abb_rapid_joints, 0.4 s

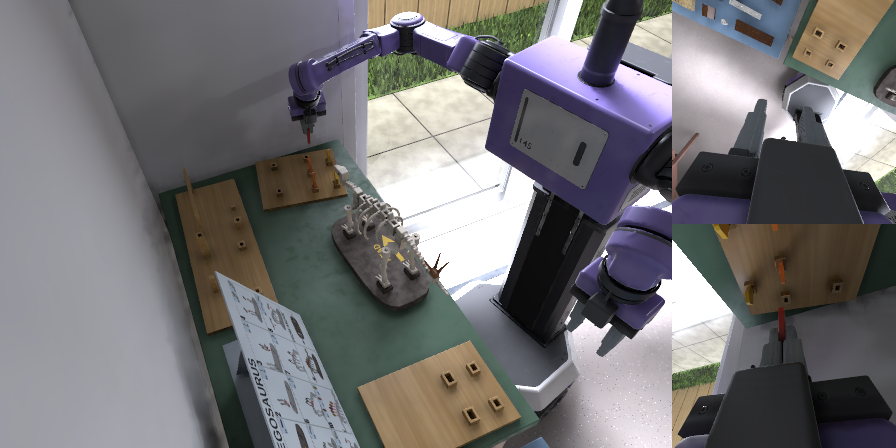R joints 124 100 55 104 -71 -121 -23, 368 -593 956, -11 -29 -95, 93 -36 0, 6. L joints 147 61 49 104 -24 -118 75, 459 319 1151, 0 0 -100, 0 -100 0, 40. Torso joints 773. Base. Camera 967 418 1822, -38 -56 -74, -80 59 -4
T_ROB_R: MoveAbsJ [123.8,100.5,55.1,104.1,-70.6,-121.3,-22.8], vmax, fine, tool0;
T_ROB_R: g_MoveTo 6.2;
T_ROB_L: MoveAbsJ [147.4,60.8,49.3,104.3,-23.7,-117.7,74.9], vmax, fine, tool0;
T_ROB_L: g_MoveTo 40.5;
Set_torso [772.5];
Set_base [0.0,0.0,0.0];

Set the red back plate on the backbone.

T_ROB_R: MoveAbsJ [124.2,92.8,59.9,113.7,-55.3,-133.3,-6.0], vmax, fine, tool0;
T_ROB_R: g_MoveTo 2.0;
